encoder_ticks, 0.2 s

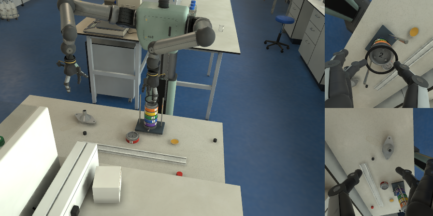R joints 124 63 -133 103 -77 12 -44, 482 -426 308, -2 0 -100, -98 18 2, 80, tips 0 -50 145, 23 103 129, 0 48 147, -23 103 129. L joints 104 10 -113 119 -65 3 52, 375 9 244, -2 -1 -100, 81 58 -2, 63, tips 0 45 145, 23 -77 145, 0 -36 147, -23 -77 145. Torso joints 884. Base. Camera 1762 244 1162, -81 -10 -58, -17 98 7
3462,2765,540,3225,1175,2189,1551,80,0,-50,145,23,103,129,0,48,147,-23,103,129,3226,2167,767,3400,1304,2085,2638,63,0,45,145,23,-77,145,0,-36,147,-23,-77,145,884,0,0,2048

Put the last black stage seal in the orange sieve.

3462,2766,539,3225,1175,2189,1550,80,0,-50,145,23,103,129,0,48,147,-23,102,129,3216,2166,760,3396,1308,2073,2634,48,0,34,144,23,-77,145,0,-20,144,-23,-78,145,884,0,0,2048
